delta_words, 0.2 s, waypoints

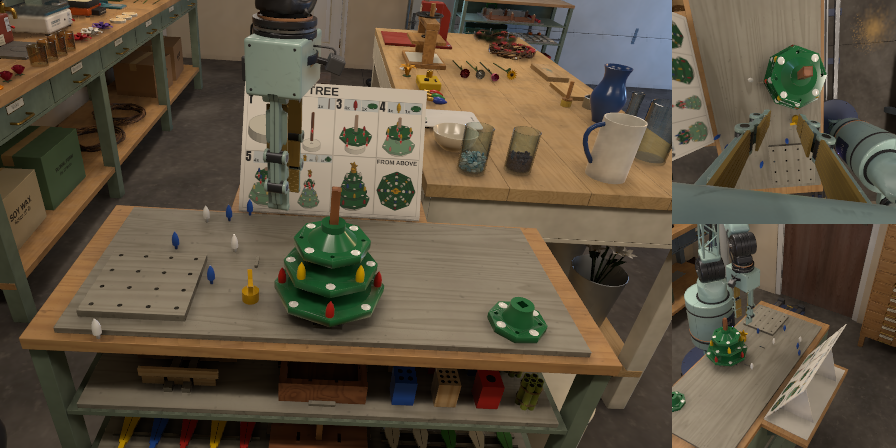R -58 393 752, 1 100 -1, -21 -1 -98, 54. Camera 613, 3 52 85, 100 -6 0

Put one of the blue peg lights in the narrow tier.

R left 55 away 28 tipaway 1 cw 11 tipleft 1 close 26
